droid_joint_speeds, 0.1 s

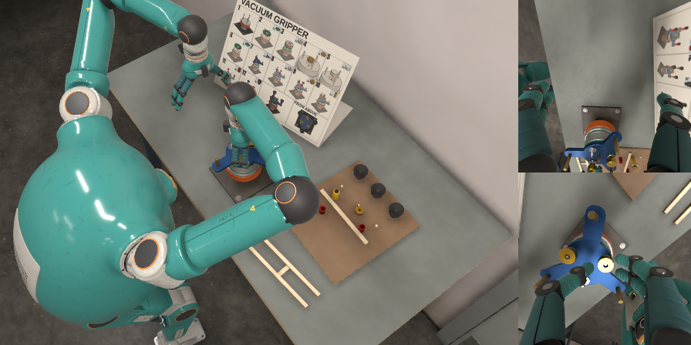R joints 139 51 -88 112 -62 81 36, 385 -24 160, 0 0 -100, -63 -78 0, 30, tips 0 -24 145, 12 23 147, -12 23 146. L joints 126 85 -79 125 -65 92 73, 384 218 164, -1 0 -100, 100 9 -1, 126, tips 0 84 140, 12 -83 141, -12 -83 141. Torso joints 412. Base. Camera 63 -672 1284, 25 44 -86, 87 -50 0

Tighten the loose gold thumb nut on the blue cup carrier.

[-0.24, -0.04, 0.32, -0.02, -0.12, 0.22, -1.83, 0.77, 0.000, 0.000, 0.000, 0.000, 0.000, 0.000, 0.000, 0.000, 0.000, 0.00, 0.00, 0.00, 0.00, 0.00, 0.00, 0.00, 0.00, 0.000, 0.000, 0.000, 0.000, 0.000, 0.000, 0.000, 0.000, 0.000, 0.001, 0.000, 0.000, 0.00]
